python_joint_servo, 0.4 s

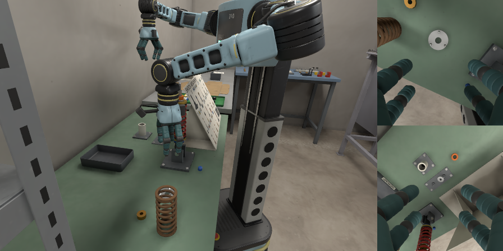R joints 105 69 -95 123 -80 95 32, 396 -251 397, 0 1 -100, -93 -38 -1, 48, tips 19 -32 131, 19 32 131, -19 32 131, -19 -32 131. L joints 79 63 -102 110 -102 71 -41, 423 270 196, -1 0 -100, 0 -100 0, 64, tips 19 40 131, 19 -40 131, -19 -40 131, -19 39 131. Torso joints 807. Base. Camera 550 828 511, -29 -87 -40, -95 31 3
right.servo_j([1.837, 1.198, -1.650, 2.138, -1.396, 1.650, 0.555])
right.gripper.move(0.048)
right.move_thumb(0.019, -0.032, 0.131)
right.move_index(0.019, 0.032, 0.131)
right.move_middle(-0.019, 0.032, 0.131)
right.move_ring(-0.019, -0.032, 0.131)
left.servo_j([1.373, 1.104, -1.776, 1.912, -1.783, 1.246, -0.717])
left.gripper.move(0.064)
left.move_thumb(0.019, 0.040, 0.131)
left.move_index(0.019, -0.040, 0.131)
left.move_middle(-0.019, -0.040, 0.131)
left.move_ring(-0.019, 0.039, 0.131)
torso.move(0.807)
base.move(0.000, 0.000, 0.000)

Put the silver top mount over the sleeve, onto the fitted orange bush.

right.servo_j([1.837, 1.227, -1.651, 2.126, -1.406, 1.665, 0.515])
right.move_middle(-0.019, 0.032, 0.132)
right.move_ring(-0.019, -0.031, 0.131)
left.servo_j([1.247, 0.972, -1.876, 1.697, -1.861, 1.035, -1.095])
left.move_index(0.019, -0.041, 0.131)
left.move_ring(-0.019, 0.040, 0.131)
